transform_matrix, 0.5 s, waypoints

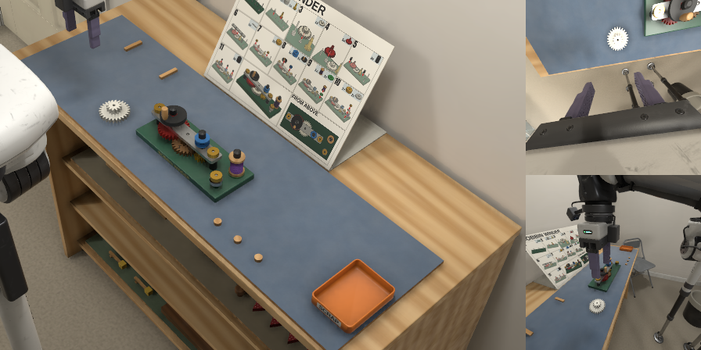R 566 229 239, 0 0 -100, 0 -100 0, 68. Base. Camera -184 -929 1235, 53 45 -72, 69 -72 5
matrix: 1.000 0.001 -0.004 0.566 0.001 -1.000 0.004 0.229 -0.004 -0.004 -1.000 0.239; gripper: 0.068
base: 0.000 0.000 0.000

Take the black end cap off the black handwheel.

matrix: 1.000 0.001 -0.002 0.600 0.001 -1.000 0.002 0.156 -0.002 -0.002 -1.000 0.213; gripper: 0.040
